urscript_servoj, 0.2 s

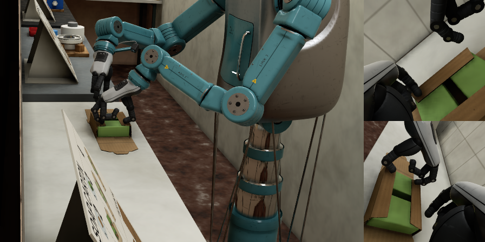R joints 41 26 -38 92 60 -71 -28, 500 -104 75, 2 3 -100, 44 90 3, 45, tips 16 3 124, 16 83 118, 6 44 74. L joints 29 7 -45 99 -1 -83 48, 481 28 36, 0 -8 -100, -100 -1 0, 33, tips 15 -13 109, 15 -80 110, 6 -43 75. Torso joints 370. Camera 748 1558 549, -28 -91 -30, -96 27 8
servoj([0.7214, 0.4580, -0.6693, 1.6095, 1.0498, -1.2431, -0.4869]) # right
rq_move(134) # right
set_thumb([0.016, 0.003, 0.124]) # right
set_index([0.016, 0.083, 0.118]) # right
set_middle([0.006, 0.044, 0.074]) # right
servoj([0.5134, 0.1160, -0.7807, 1.7259, -0.0233, -1.4513, 0.8423]) # left
rq_move(167) # left
set_thumb([0.015, -0.013, 0.109]) # left
set_index([0.015, -0.080, 0.110]) # left
set_middle([0.006, -0.043, 0.075]) # left
set_torso([0.370])

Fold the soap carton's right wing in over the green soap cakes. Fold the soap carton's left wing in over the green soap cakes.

servoj([0.6670, 0.5599, -0.6002, 1.6036, 1.1465, -1.2099, -0.5915]) # right
rq_move(177) # right
set_thumb([0.016, 0.016, 0.107]) # right
set_index([0.017, 0.073, 0.108]) # right
set_middle([0.006, 0.044, 0.075]) # right
servoj([0.5087, 0.1183, -0.7841, 1.7222, -0.0278, -1.4422, 0.8445]) # left
rq_move(161) # left
set_thumb([0.015, -0.011, 0.110]) # left
